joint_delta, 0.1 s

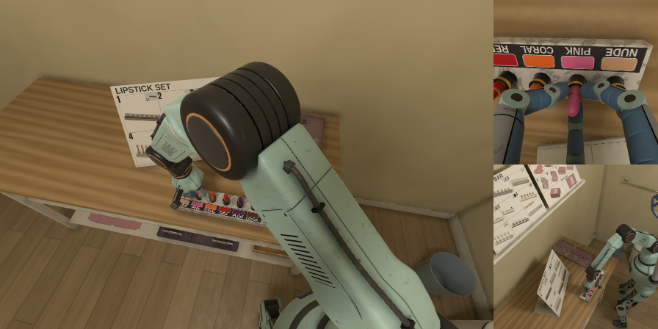R joints -43 46 92 -16 41 10, 398 353 62, 5 -11 -99, 70 71 -5, 15, tips 0 -17 146, 13 7 145, -13 7 146. Torso joints 305. Base. Head -3 56. Camera 41 207 746, 56 -3 -83, -5 -100 0

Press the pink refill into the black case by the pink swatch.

R500500500500500500499t500501500i500500500m499500500 B500500500
